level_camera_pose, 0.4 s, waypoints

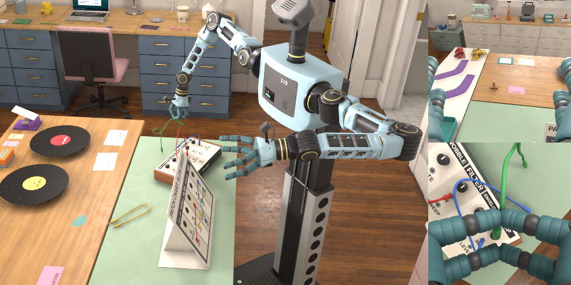R -147 1175 2007, -14 98 -15, -51 6 86, 0, tips 19 -5 111, 19 7 111, -19 5 110, -19 -6 110. L 52 743 1079, -99 15 -6, -6 0 100, 112, tips 19 66 131, 19 -66 131, -19 -66 131, -19 66 131. Base. Camera 1374, 1 54 84, 100 -2 0
R463794752486598485449506586000t500500500i500500500m500500500r500500500 L513686520401515494494500600112t500500500i500500500m500500500r500500500 B500500500

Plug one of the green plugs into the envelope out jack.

R470793748472595487470504595000t500507494i500490493m500491493r500509493 L513686520401515495494500600112
